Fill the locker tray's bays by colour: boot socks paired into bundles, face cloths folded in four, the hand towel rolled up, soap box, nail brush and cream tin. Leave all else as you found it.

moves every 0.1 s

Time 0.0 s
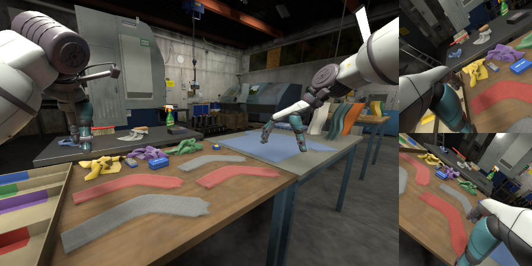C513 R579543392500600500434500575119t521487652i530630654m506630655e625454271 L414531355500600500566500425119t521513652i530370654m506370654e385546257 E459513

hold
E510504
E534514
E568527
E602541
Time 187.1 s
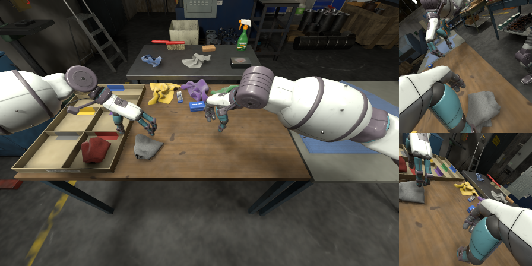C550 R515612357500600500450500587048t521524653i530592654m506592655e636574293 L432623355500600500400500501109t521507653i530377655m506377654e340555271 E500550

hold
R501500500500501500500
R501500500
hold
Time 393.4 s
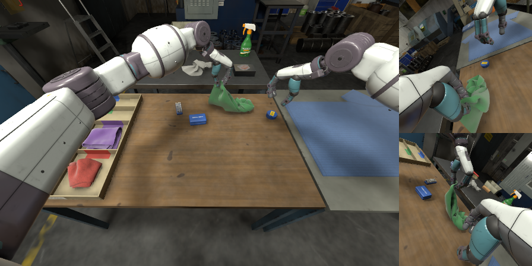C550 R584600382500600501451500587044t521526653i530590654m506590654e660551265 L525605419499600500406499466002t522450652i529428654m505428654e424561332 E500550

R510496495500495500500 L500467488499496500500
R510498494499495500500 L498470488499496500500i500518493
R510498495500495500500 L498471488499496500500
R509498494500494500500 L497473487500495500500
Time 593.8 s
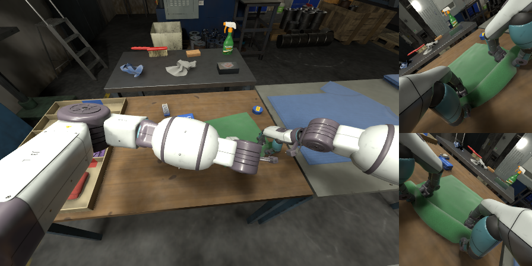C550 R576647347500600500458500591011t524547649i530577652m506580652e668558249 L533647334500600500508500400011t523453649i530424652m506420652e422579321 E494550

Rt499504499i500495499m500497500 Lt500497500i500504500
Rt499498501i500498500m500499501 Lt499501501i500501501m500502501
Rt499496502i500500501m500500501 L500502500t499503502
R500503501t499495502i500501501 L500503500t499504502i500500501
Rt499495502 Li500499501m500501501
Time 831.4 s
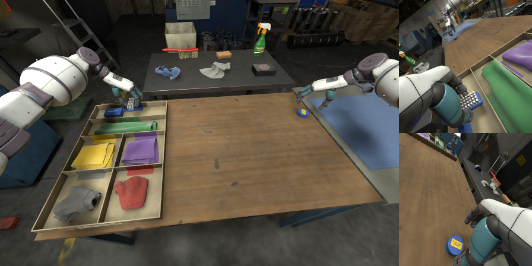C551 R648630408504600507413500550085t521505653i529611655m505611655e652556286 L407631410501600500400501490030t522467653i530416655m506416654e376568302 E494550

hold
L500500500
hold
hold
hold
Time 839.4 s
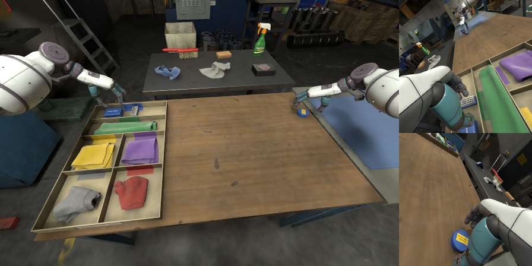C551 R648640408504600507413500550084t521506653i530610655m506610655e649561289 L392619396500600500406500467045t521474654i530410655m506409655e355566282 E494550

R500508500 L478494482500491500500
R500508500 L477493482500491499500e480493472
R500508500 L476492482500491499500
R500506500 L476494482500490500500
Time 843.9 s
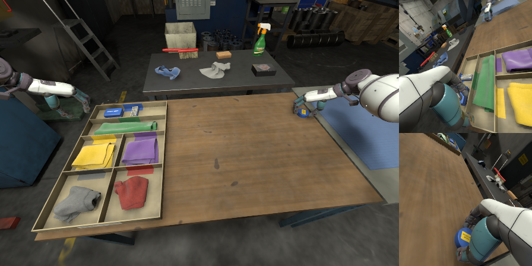C551 R648646409504600507413500549050t522523653i530593654m505594654e647564291 L363614376500600500423500436045t521474654i530410655m506409655e336558250 E494550

R499495500
R499491501
R500488501
R499486501
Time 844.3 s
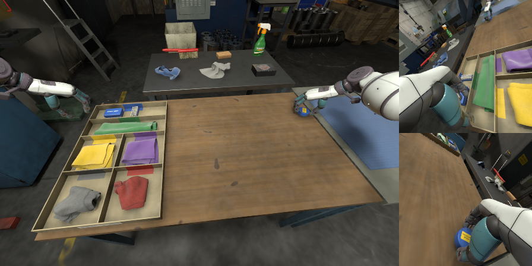C551 R648643409504600508413500549051t522522653i530593654m505594654e648563290 L363614376500600500423500436045t521474654i530410655m506409655e336558250 E494550

R499486500
R499489500
R500492499
hold
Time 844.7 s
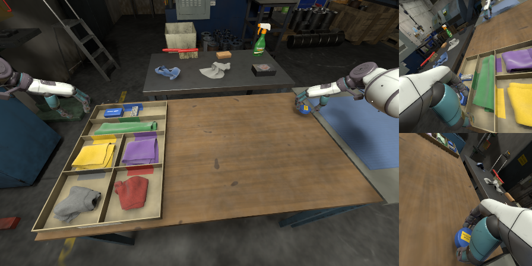C551 R647639409504600508413500549051t522522653i530593654m505594654e649561289 L363614376500600500423500436045t521474654i530410655m506409655e336558250 E494550

hold
hold
R492497501e502495499
R483493502500499500500e503493498
R472488502500498500500e504492498
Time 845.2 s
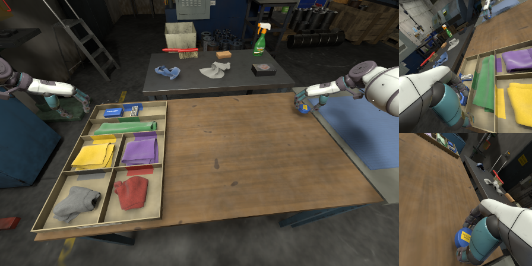C551 R644637409504600508413500549051t522522653i530593654m505594654e649559289 L363614376500600500423500436045t521474654i530410655m506409655e336558250 E494550

R465486502500497500500e503493497
R460483501500497500500t500511498m500497499
R458483501500497500500
R457485501500497500500
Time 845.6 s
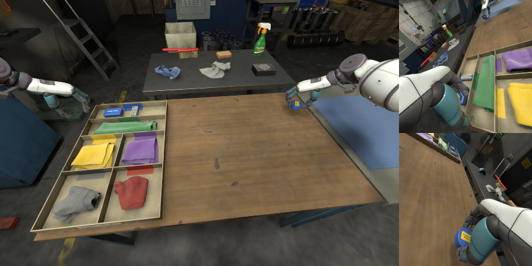C551 R629631409504600508411500545050t521523653i530593654m505594654e651556288 L363614376500600500423500436045t521474654i530410655m506409655e336558250 E494550

R456487502500497500500
R455491502500497501500e496496506
R455495502500496501500e494497508
R455499501500496501500e493499509
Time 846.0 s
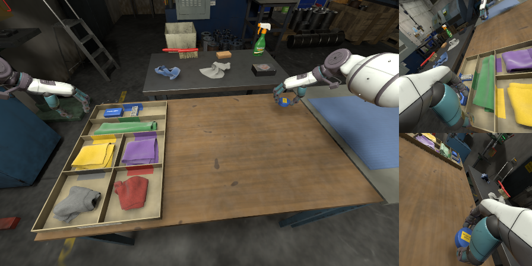C551 R611627411504600508409500541050t521523653i530593654m505594654e649555290 L363614376500600500423500436045t521474654i530410655m506409655e336558250 E494550

R454501500500496500500
R454499501500496500500
R454498501500496501500
R453498500500496501500e490501513
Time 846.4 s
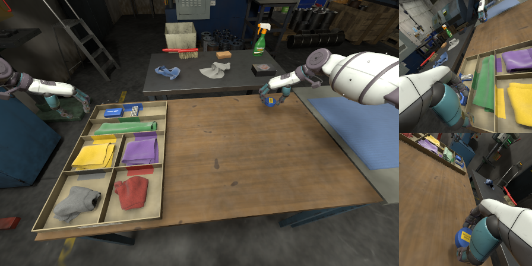C551 R593628411503600508407500536050t521523653i530593654m505594654e646557295 L363614376500600500423500436045t521474654i530410655m506409655e336559250 E494550

R452500500500496500500e489500514
R452501500500496500500e487501515
R453502500500495501500e486503515
R454499501500496501500e485502516
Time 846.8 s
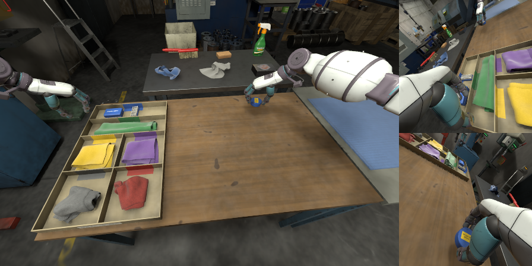C551 R573628411503600508405500531050t521523653i530593654m505594654e641557300 L363614376500600500423500436045t521474654i530410655m506409655e336558250 E494550

R453499501500496500500e483502517
R451498501500496500500e481502518
R450500501500496500500e480502519
R449503501500496500500e478503520
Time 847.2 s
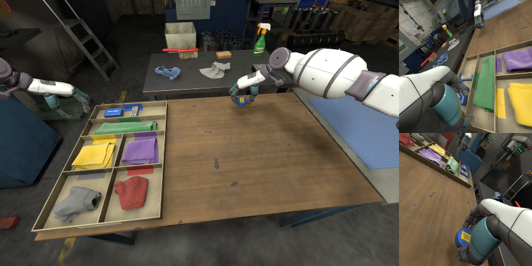C550 R554627412503600508403500525050t521523653i530593654m505594654e633557308 L363614376500600500423500436045t521474654i530410655m506409655e336558250 E494550

R448502502501496500500e475503520
R448499503501496501500e474503520
R449500501500496501500e473503520
R449502500500496500500e472504520
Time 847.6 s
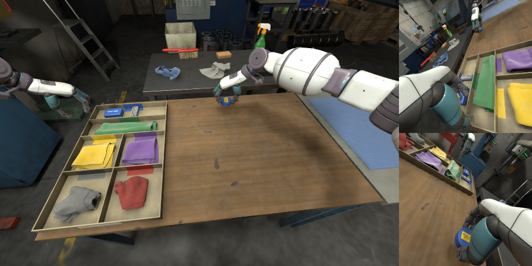C550 R533629412502600508402500520050t521523653i530593654m505594654e623559316 L363614376500600500423500436045t521474654i530410655m506409655e336559251 E494550

R448498501501496500500e471501520
R448498499501495500500e470501519
R448501497500495500500e469502518
R446500498500496500500e466502518
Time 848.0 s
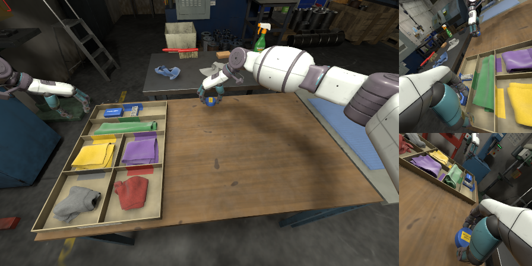C551 R512628412501600509401500513050t521523653i530593654m505594654e611559324 L363614376500600500423500436045t521474654i530410655m506409655e336558250 E494550

R445502499500496500500e463503518
R444501500500496501500e460503517
R443501500501496501500e458502516
R443501500501496500500e456502515
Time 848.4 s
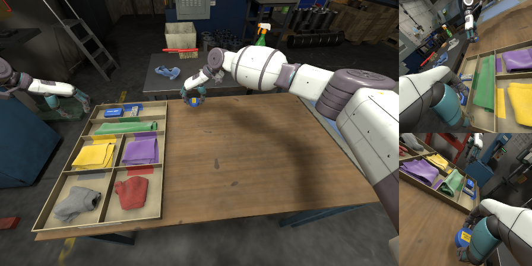C551 R489629412500600508400500508050t521523653i530593654m505594654e594561331 L363614376500600500423500436045t521474654i530410655m506409655e336558250 E494550

R443502499501496500500e454503515
R442502500500496500500e452503513
R442501501501496500500t499510499i500493499e449502511
R440502501501496500500e445503509
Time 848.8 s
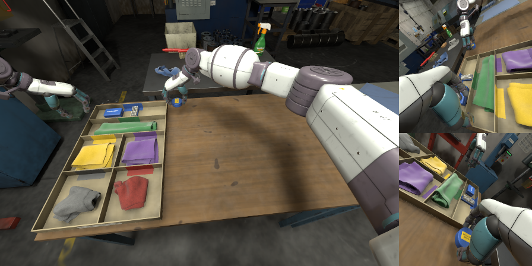C551 R466630412500600508400500502050t521523653i530593654m505594654e574562337 L363614376500600500423500436045t521474654i530410655m506409655e336558250 E494550

R438501501501496500500e442502507
R437501499501496500500e438502504
R439500499501496500500e438500501
R449499499e447499498
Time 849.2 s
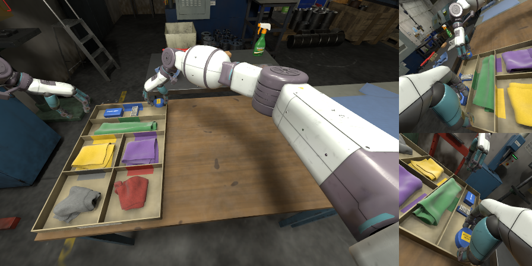C551 R441630413500600508400500496051t520523653i530593654m505594654e550562338 L363614376500600500423500436045t521474654i530410655m506409655e336558250 E494550

R463502499501498500500e460501497
R481500500501499501500t502510498
hold
hold
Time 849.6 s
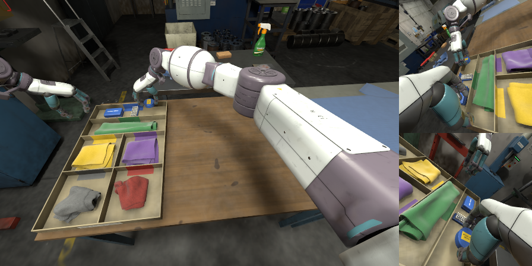C551 R431631412500600509400500494050t521523653i530593654m505594654e539563338 L363614376500600500423500436045t521474654i530410655m506409655e336558250 E494550

hold
hold
hold
hold
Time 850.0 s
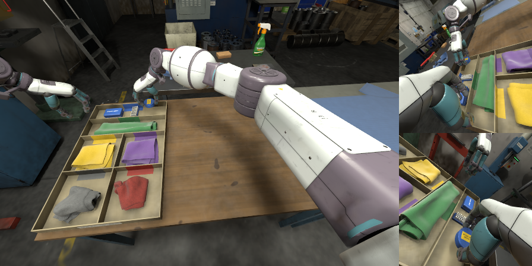C551 R431630412499600509400500494050t521523653i530593654m505594654e539563338 L363614376500600500423500436045t521474654i530410655m506409655e336558250 E494550

hold
R501503501
R502507501
R502511500
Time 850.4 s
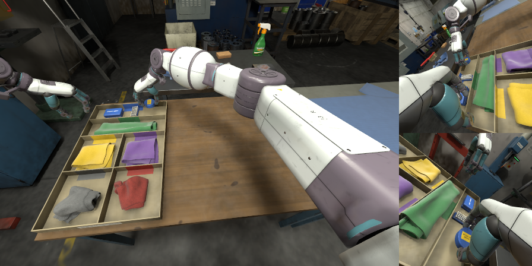C550 R431632413499600509400500494050t521523653i530593654m505594654e539563338 L363614376500600500423500436045t521474654i530410655m506409655e336558250 E494550

R502513500
R502514499
R502515499
R501515499
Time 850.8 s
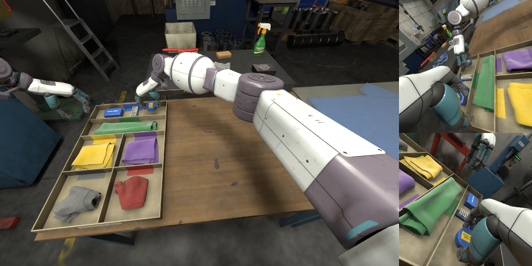C551 R432637412499600509400500494050t521523653i530593654m505594654e539567337 L363614376500600500423500436045t521474654i530410655m506409655e336558250 E494550

R501515500
R501513500500500499500
R501510500
R500505500
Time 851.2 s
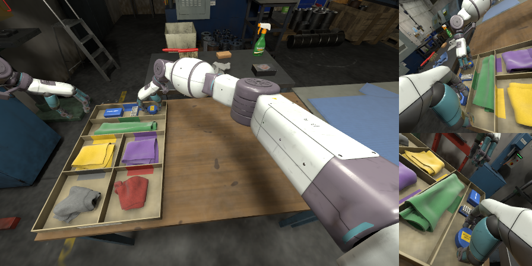C551 R433643412500600509400500494050t521523653i530593654m505594654e537569336 L363614376500600500423500436045t521474654i530410655m506409655e336558250 E494550

R500502500
hold
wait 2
R499501500
R499502500
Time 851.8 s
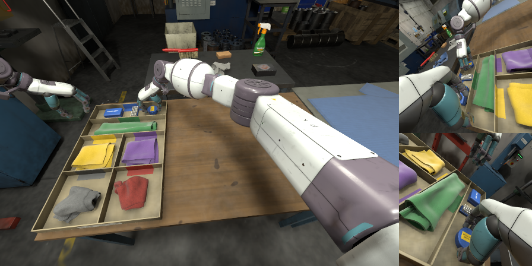C551 R433643412500600509400500494050t521523653i530593654m505594654e537570336 L363614376500600500423500436045t521474654i530410655m506409655e336558250 E494550

R499502500
R499502501
R499502500
R499502500
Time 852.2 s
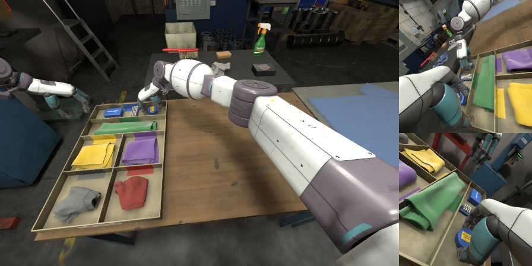C551 R432644412500600509400500494050t521523653i530593654m505594654e536570335 L363614376500600500423500436045t521474654i530410655m506409655e336558250 E494550

R500502500
R499503501
hold
R499502500
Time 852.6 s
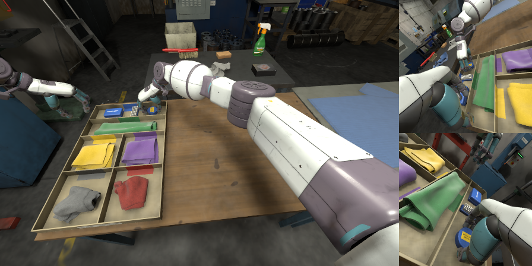C551 R432645413500600509400500494050t521523653i530593654m505594654e535571335 L363614376500600500423500436045t521474654i530410655m506409655e336558250 E494550

R500502501
R500503501
R500500500
hold
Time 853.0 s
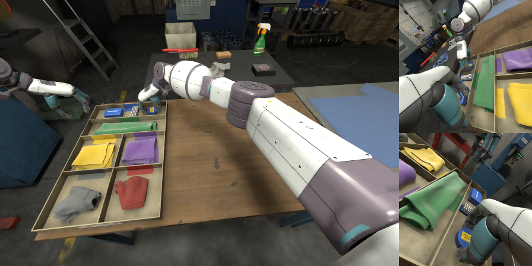C550 R431645413500600509400500494050t521523653i530593654m505594654e534571335 L363614376500600500423500436045t521474654i530410655m506409655e336558250 E494550

R501500500
hold
hold
hold
Rt501507500i500495500m501498500
